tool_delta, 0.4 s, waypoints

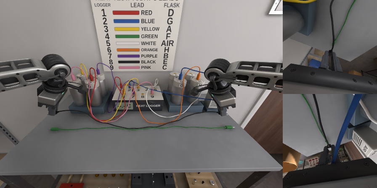R 347 305 353, 46 89 4, 10 -9 99, 11. L -361 288 338, -46 89 3, 14 11 -98, 11. Base. Head -3 31. Camera 1193, 0 52 85, 100 0 0

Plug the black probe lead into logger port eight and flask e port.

R496519430498527518489 L544505413501526482489 B500500500 E501500
